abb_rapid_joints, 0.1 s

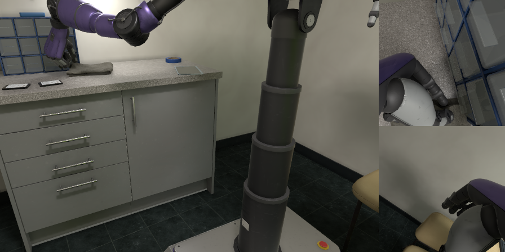R joints 65 3 -61 109 28 -117 72, 661 75 1198, 0 0 -100, 100 0 0, 168, tips 26 -19 216, 37 182 218, 7 183 219, -22 184 213, -49 181 180. L joints -48 16 123 65 39 -84 83, -544 1072 969, 50 49 -71, 79 6 60, 2, tips 26 -63 217, 27 -103 219, 11 -78 126, -17 -71 113, -37 -69 104. Torso joints 628. Camera -663 -636 1231, 43 82 -39, 89 -46 0
T_ROB_R: MoveAbsJ [65.0,3.0,-61.1,108.9,28.0,-117.2,71.6], vmax, fine, tool0;
T_ROB_R: g_MoveTo 168.0;
T_ROB_R: Set_thumb [26.2,-18.5,216.2];
T_ROB_R: Set_index [36.8,182.4,218.3];
T_ROB_R: Set_middle [7.0,183.1,219.3];
T_ROB_R: Set_ring [-21.9,183.8,212.8];
T_ROB_R: Set_little [-49.1,180.8,180.0];
T_ROB_L: MoveAbsJ [-48.1,16.4,123.4,65.5,39.4,-84.4,82.5], vmax, fine, tool0;
T_ROB_L: g_MoveTo 1.8;
T_ROB_L: Set_thumb [26.3,-62.6,217.4];
T_ROB_L: Set_index [27.4,-103.2,219.4];
T_ROB_L: Set_middle [11.2,-77.9,125.9];
T_ROB_L: Set_ring [-17.2,-70.5,112.6];
T_ROB_L: Set_little [-37.3,-68.5,103.9];
Set_torso [628.1];

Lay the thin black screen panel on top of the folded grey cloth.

T_ROB_R: Set_thumb [26.1,-18.5,216.2];
T_ROB_L: MoveAbsJ [-47.8,15.7,122.1,67.9,37.5,-83.9,83.7], vmax, fine, tool0;
T_ROB_L: g_MoveTo 14.0;
T_ROB_L: Set_thumb [26.3,-50.6,217.4];
T_ROB_L: Set_index [26.5,-113.2,219.4];
T_ROB_L: Set_middle [11.1,-76.9,128.9];
T_ROB_L: Set_ring [-17.2,-70.6,114.8];
T_ROB_L: Set_little [-36.8,-68.5,104.0];
